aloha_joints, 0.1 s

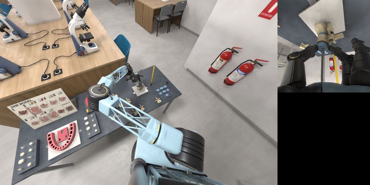R joints -75 82 -67 88 47 60 -3, 682 305 144, 11 -50 -86, 99 17 2, 28, tips 0 -28 175, 30 94 176, 0 23 178, -30 105 173. Torso joints 579. Camera 9 215 997, 54 9 -84, 16 -99 0
[-1.316, 1.429, -1.165, 1.539, 0.814, 1.044, -0.052, 0.18, 0.000, -0.028, 0.175, 0.030, 0.094, 0.176, 0.000, 0.023, 0.178, -0.030, 0.105, 0.173, 0.579]

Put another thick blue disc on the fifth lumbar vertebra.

[-1.315, 1.430, -1.164, 1.537, 0.814, 1.044, -0.052, 0.08, 0.000, -0.024, 0.174, 0.030, 0.095, 0.177, 0.000, 0.017, 0.176, -0.030, 0.107, 0.171, 0.579]
